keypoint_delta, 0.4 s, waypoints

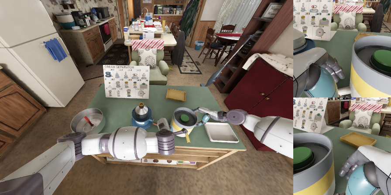R 344 631 390, -49 87 -10, -21 0 98, 47, tips 23 25 153, 30 92 154, 6 93 154. L 155 629 327, 46 87 20, 41 0 -91, 49, tips 22 -24 153, 30 -92 155, 6 -93 154. Base. Head 0 45. Camera 1458, 0 71 71, 100 0 0

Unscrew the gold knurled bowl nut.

R502498500500501494498501506t499494500i499504500m500503500 L499494500502501496498501504t499504500i500497500m500497500 B500500500
